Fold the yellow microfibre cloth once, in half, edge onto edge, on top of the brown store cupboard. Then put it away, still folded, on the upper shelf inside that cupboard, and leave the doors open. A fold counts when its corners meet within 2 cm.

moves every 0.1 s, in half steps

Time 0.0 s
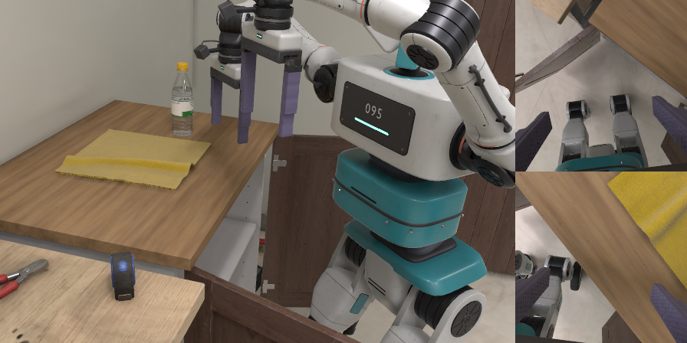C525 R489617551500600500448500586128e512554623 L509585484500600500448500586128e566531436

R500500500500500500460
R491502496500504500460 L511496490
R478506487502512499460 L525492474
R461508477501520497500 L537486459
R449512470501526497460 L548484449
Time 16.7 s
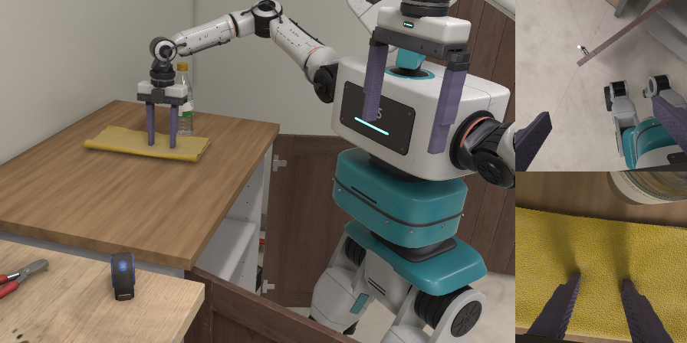C525 R441647594499600493599500484052e509559624 L559569435500600500448500586128e616536401

R519506497
R539508493
R560506490
R572506488
R575508489
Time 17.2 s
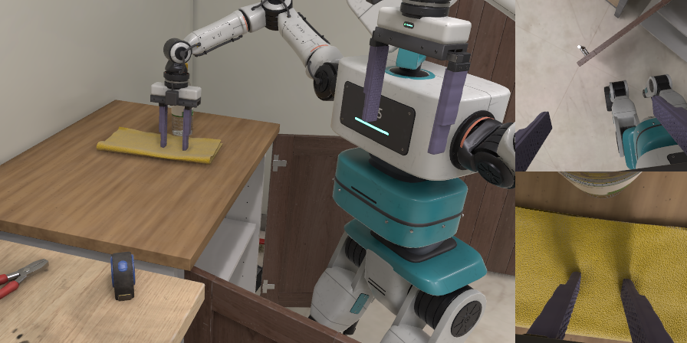C525 R452647592498600493599501484052e517553626 L559569435500600500448500586128e616536401

R577508488
R579506487
R577506488
R566508489
R552502492
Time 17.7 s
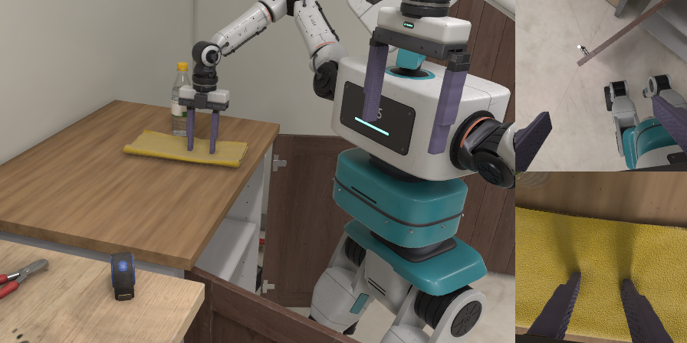C525 R470647589498600493599501484052e529543626 L559569435500600500448500586128e616536401

R521482498
R488460504499500498500
R452446511497500499500
R425448516496500500500
R409460519496500500500
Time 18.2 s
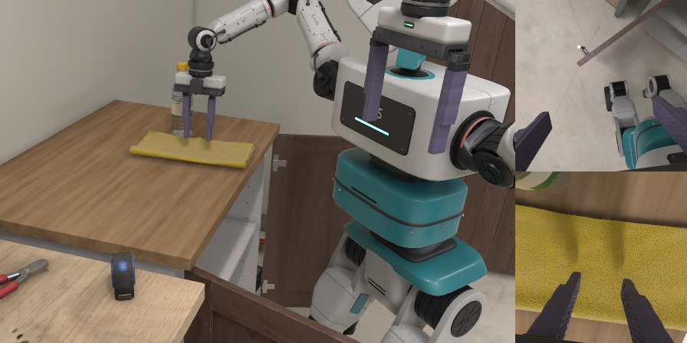C525 R464636590498600491599500484052e529543626 L559569435500600500448500586128e616536401

R404470522496500500500e438532493
R401480521
R401488521496500502500
R405498521
R413506519497500504500
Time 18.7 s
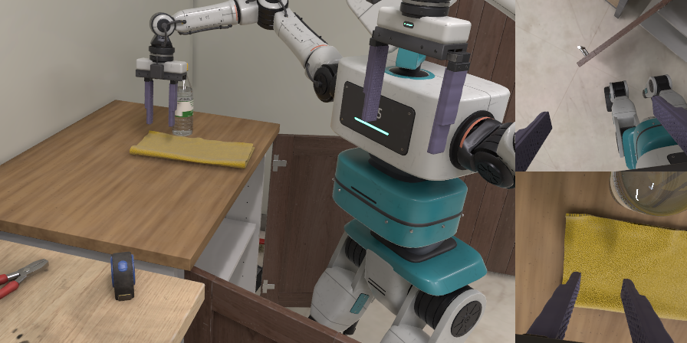C525 R437631596499599487599499484052e510554622 L559569435500600500448500586128e616536401

R435514513
R456516507499500503500
R477510503
hold
hold
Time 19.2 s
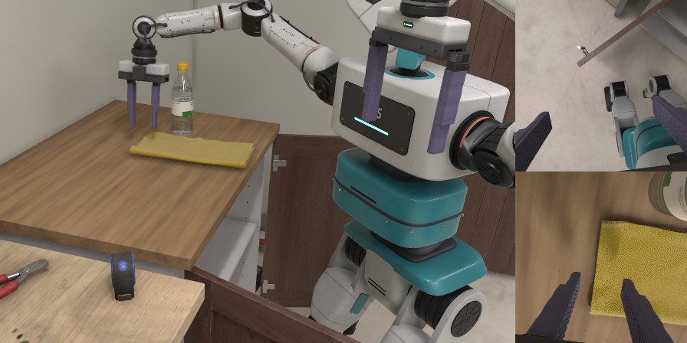C525 R427634597498599486599499484052e502557617 L559569435500600500448500586128e616536401

hold
hold
Re502514508
R499500498e501530515
Re499536516
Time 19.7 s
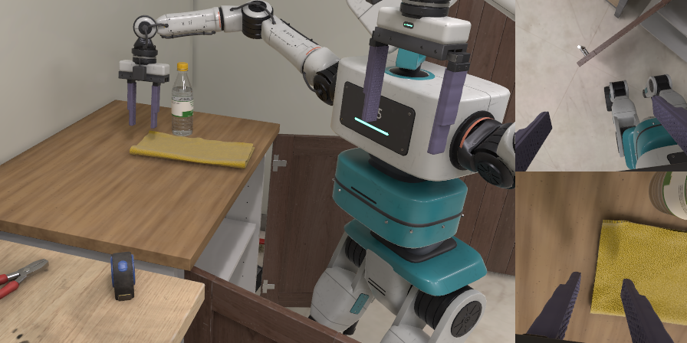C525 R427634597498599486599500484052e502560618 L559569435500600500448500586128e616536401

Re500534513
Re502534513
Re498532510
Re499528507
Re498526505
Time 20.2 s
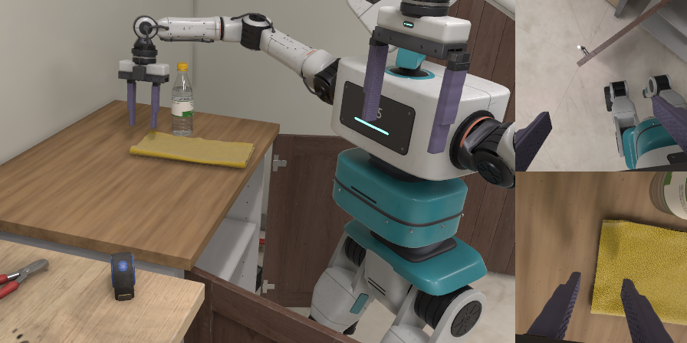C525 R427634597498599486599500484052e502569621 L559569435500600500448500586128e616536401

hold
hold
R500500500
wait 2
R497520499500502500500
R495542498
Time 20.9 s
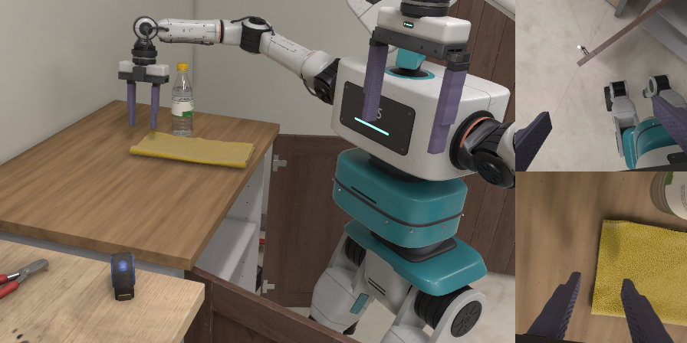C525 R427636597498599486599500483052e502571622 L559569435500600500448500586128e616536401

R495550498500502500500
R495548496
R497538495498502501500
R500524496498502501480
R504512498
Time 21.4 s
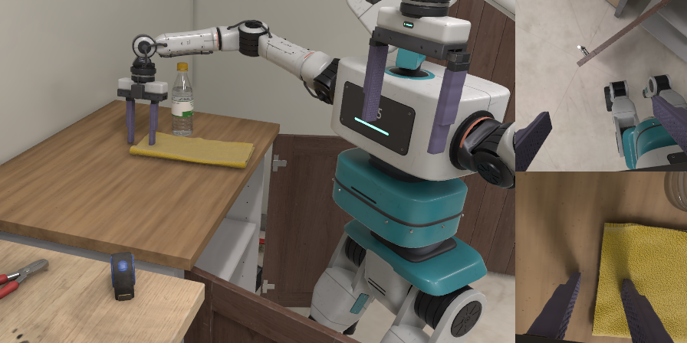C525 R426647596497599485598500481052e501573621 L559569435500600500448500586128e616536401

R506506499501500502460
R507506501500500500460
R507506501500500500460
R503506501500500500490
R503506501500500500495
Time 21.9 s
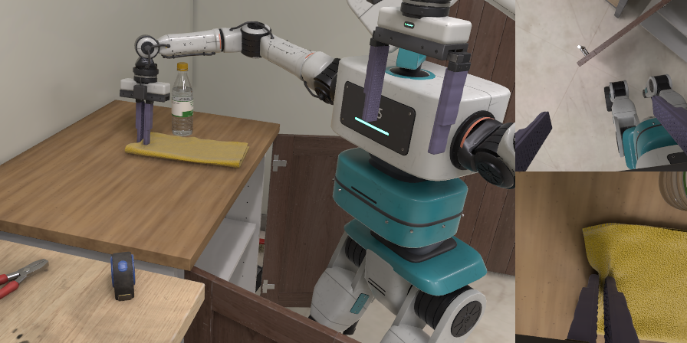C525 R427647596497599485598500481008e502574623 L559569435500600500448500586128e616536401

hold
R505504502
R513486500
R525464496498502496500
R541438488493504495500
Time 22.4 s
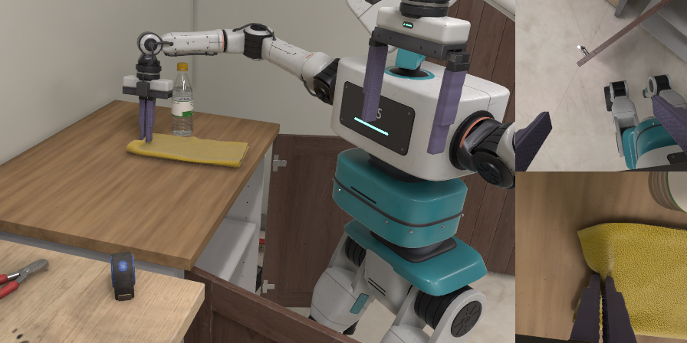C525 R430643595497599485598500481005e505576625 L559569435500600500448500586128e616536401

R559422483488506490500
R572420479484508486500
R580428477480510483500
R577440479480510483500
R569450481481510485500e515532508
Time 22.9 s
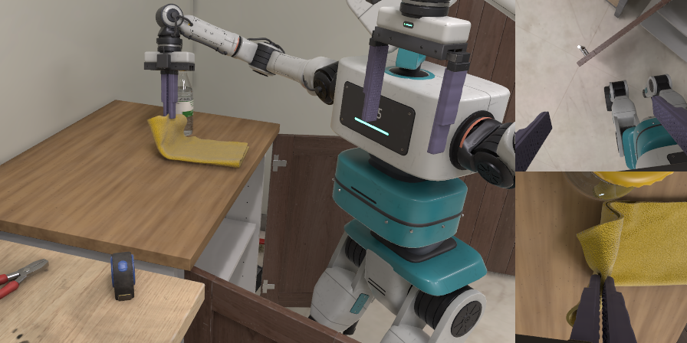C525 R449623590505595470596487474005e511590630 L559569435500600500448500586128e616536401

R564456481481510485500e519514511
R556464483484510486500e525504514
R548470484485508488500e525498514
R546472485486508489500e528498515
R548470484486510489500e530504514
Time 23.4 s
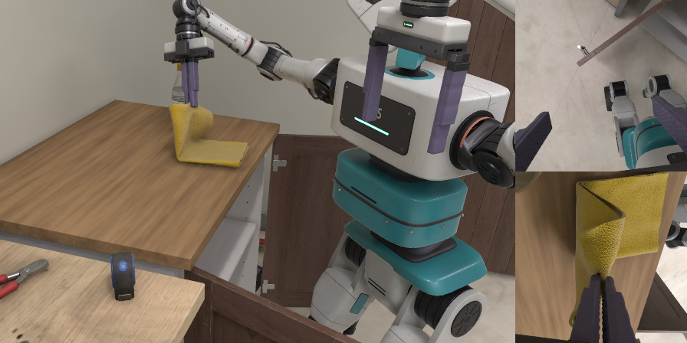C525 R464613586511589455591473468005e518592634 L559569435500600500448500586128e616536401

R563462479480512488500e539514516
R580450473473516487500e549522518
R587442469473516487500e550530515
R587438467475512490500e543530510
R581434465479506497500
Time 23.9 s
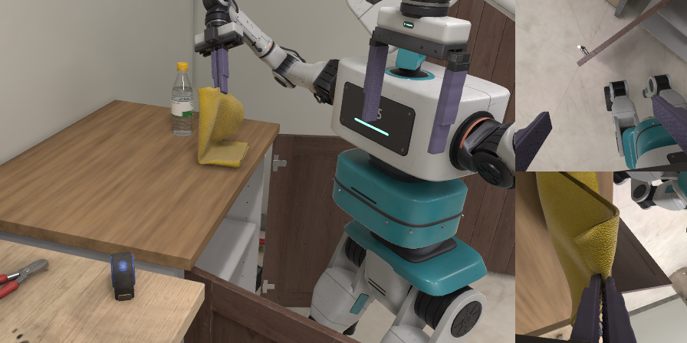C525 R485599579511576436583458464004e530599638 L559569435500600500448500586128e616536401

R578430465484500504500
R571428464490492512500
R560426463496484518500
R544432467499480525500
R530440471503476528500e461460493
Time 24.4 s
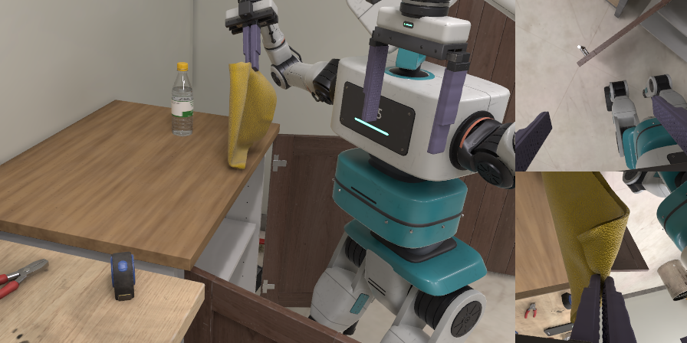C525 R502580570506573432591468473004e526597637 L559569435500600500448500586128e616536401

R520450477503474528500e470454495
R511458478503474528500e471456492
R509462482504476529500e474462493
R509468487505478531500e480466497
R512478494503482532500e493482499
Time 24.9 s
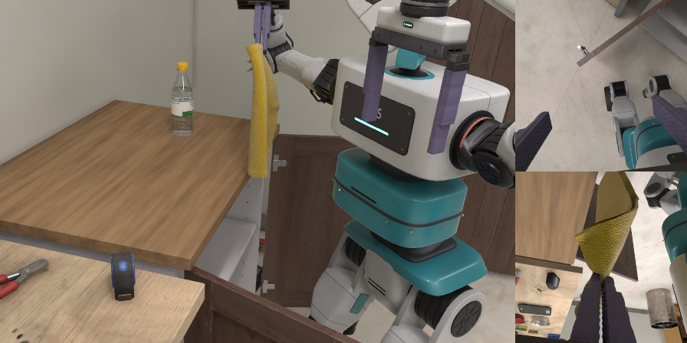C525 R506569565500577436600496494004e519586635 L559569435500600500448500586128e616536401

R517492503501486533500e508498507
R528518519501494533500
R539546536501504529500
R542566548502514521500e608580526
R540578552502520513500e636588516
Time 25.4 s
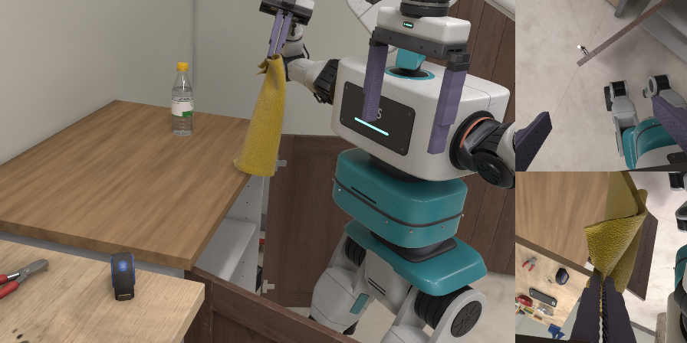C525 R514577571478575437597524495004e534597639 L559569435500600500448500586128e616536401

R538582552502524504500e658584498
R536584553500526500500e672580473
R534586554499530498500e677574446
R533586555501532497500e671562422
R533584553500530496500e651548405
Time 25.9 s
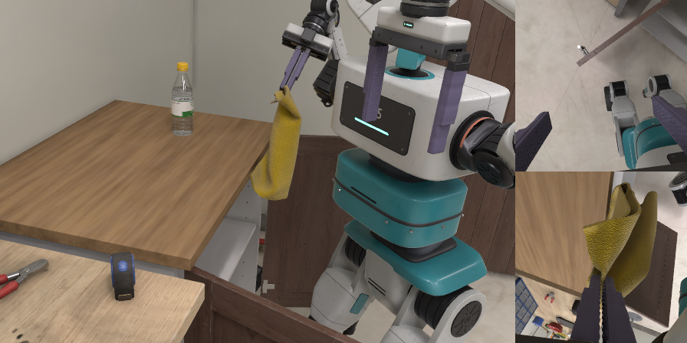C525 R524600586462574444592525470004e580619630 L559568435500600500448500586128e616536401

R532578549497528495500e623538402
R523564540498524496500e583526417
R515546530500520496500e551514441
R508524516e525504469
hold
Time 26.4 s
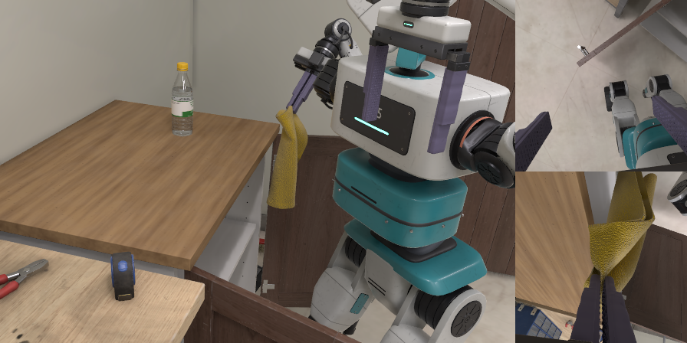C525 R529615596455574451586521453004e601626611 L559568435500600500448500586128e616536401

R500500500
hold
hold
hold
hold
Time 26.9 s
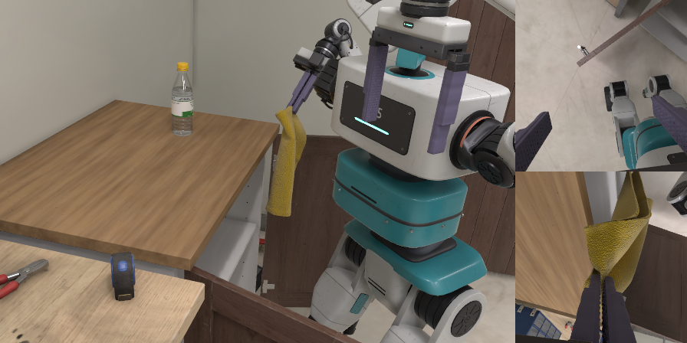C525 R529615596455575451586521453004e601625611 L559569435500600500448500586128e616536401

R500500500500502500500
hold
hold
hold
hold
